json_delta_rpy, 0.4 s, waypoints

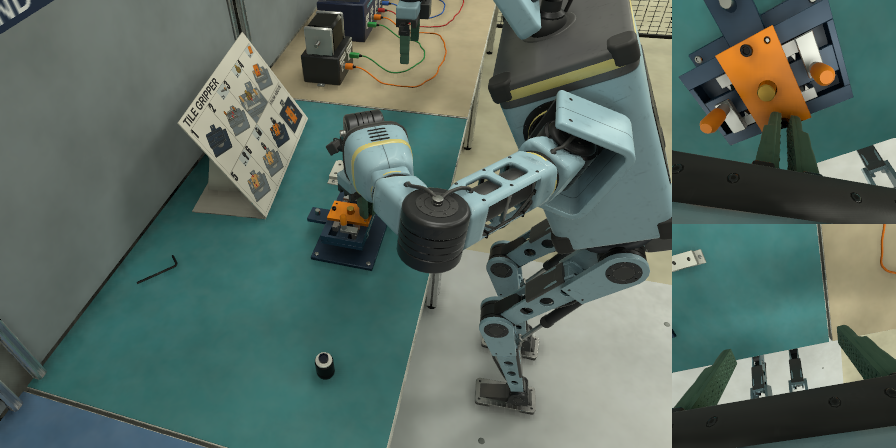R 410 -139 257, 0 0 -100, 0 -100 0, 110. L 411 276 90, 0 0 -100, -61 -79 0, 9. Base. Camera 176 1073 880, 26 -66 -70, -95 -30 -7

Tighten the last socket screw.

{"right": {"position": {"x": -0.1, "y": -0.5, "z": -1.2}, "rotation": {"roll": 0.0, "pitch": 0.1, "yaw": 0.0}}, "left": {"position": {"x": 0.1, "y": -1.0, "z": 1.0}, "rotation": {"roll": 0.1, "pitch": 0.1, "yaw": -10.7}, "grip": 0.22}, "base": {"forward": 0.0, "left": 0.1, "turn_left": 0.0}}
